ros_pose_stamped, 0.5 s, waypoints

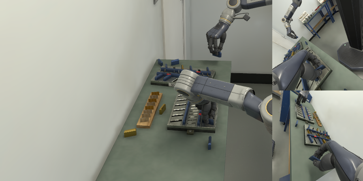R 408 -385 75, 5 6 -100, 63 77 8, 5, tips 15 35 124, 24 55 126, 6 56 125, -10 42 58, -22 41 52. L 401 171 38, -2 -8 -100, 32 95 -8, 5, tips 15 -36 124, 23 -56 125, 7 -56 125, -10 -43 56, -22 -42 51. Base. Camera 305 1344 759, 26 -85 -45, -97 -25 -8
right_pose: {position: {x: 0.4076, y: -0.3854, z: 0.0746}, orientation: {x: 0.338, y: 0.940, z: 0.039, w: 0.013}}
right_gripper: {position: 0.0049}
right_thumb: {thumb_x: 0.0149, thumb_y: 0.0353, thumb_z: 0.1244}
right_index: {index_x: 0.0239, index_y: 0.0545, index_z: 0.1258}
right_middle: {middle_x: 0.0064, middle_y: 0.0560, middle_z: 0.1253}
right_ring: {ring_x: -0.0100, ring_y: 0.0416, ring_z: 0.0575}
right_little: {little_x: -0.0215, little_y: 0.0407, little_z: 0.0520}
left_pose: {position: {x: 0.4007, y: 0.1714, z: 0.0379}, orientation: {x: -0.160, y: -0.986, z: 0.039, w: 0.001}}
left_gripper: {position: 0.0051}
left_thumb: {thumb_x: 0.0149, thumb_y: -0.0360, thumb_z: 0.1244}
left_index: {index_x: 0.0234, index_y: -0.0560, index_z: 0.1255}
left_middle: {middle_x: 0.0068, middle_y: -0.0561, middle_z: 0.1253}
left_ring: {ring_x: -0.0100, ring_y: -0.0431, ring_z: 0.0557}
left_little: {little_x: -0.0219, little_y: -0.0419, little_z: 0.0509}
base: {forward: 0.0000, left: 0.0000, turn_left: 0.000}

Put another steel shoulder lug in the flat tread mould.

right_pose: {position: {x: 0.4236, y: -0.3321, z: 0.0763}, orientation: {x: 0.270, y: 0.962, z: 0.034, w: 0.019}}
right_gripper: {position: 0.0000}
right_thumb: {thumb_x: 0.0161, thumb_y: 0.0484, thumb_z: 0.1199}
right_index: {index_x: 0.0224, index_y: 0.0481, index_z: 0.1235}
right_middle: {middle_x: 0.0060, middle_y: 0.0506, middle_z: 0.1228}
right_ring: {ring_x: -0.0101, ring_y: 0.0417, ring_z: 0.0574}
right_little: {little_x: -0.0213, little_y: 0.0411, little_z: 0.0512}
left_pose: {position: {x: 0.4004, y: 0.1716, z: 0.0356}, orientation: {x: -0.160, y: -0.986, z: 0.040, w: 0.001}}
left_gripper: {position: 0.0000}
left_thumb: {thumb_x: 0.0148, thumb_y: -0.0370, thumb_z: 0.1238}
left_index: {index_x: 0.0235, index_y: -0.0555, index_z: 0.1249}
left_middle: {middle_x: 0.0067, middle_y: -0.0562, middle_z: 0.1249}
left_ring: {ring_x: -0.0102, ring_y: -0.0434, ring_z: 0.0556}
left_little: {little_x: -0.0212, little_y: -0.0411, little_z: 0.0517}
